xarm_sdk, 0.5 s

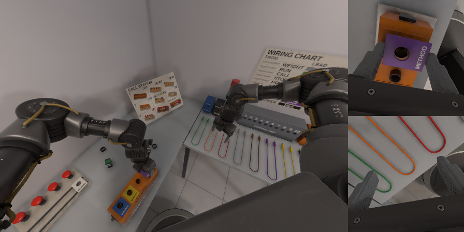R 452 -410 872, 0 0 -100, -97 -25 0, 89. L 390 45 840, 0 1 -100, -74 -67 -1, 63. Base. Camera 128 -24 1459, 67 -21 -71, -29 -96 0
right.set_servo_cartesian([451.7, -409.7, 871.6, 179.7, 0.0, -75.3])
right.set_gripper_position(692)
left.set_servo_cartesian([389.9, 44.9, 840.4, -179.5, 0.4, -48.1])
left.set_gripper_position(486)
base.move(0.0, 0.0, 0.0)

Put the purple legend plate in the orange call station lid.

right.set_servo_cartesian([451.5, -409.8, 871.4, 179.7, 0.0, -75.3])
left.set_servo_cartesian([389.6, 45.0, 838.1, -179.3, 0.0, -48.1])
left.set_gripper_position(411)
base.move(0.1, 0.0, 0.0)
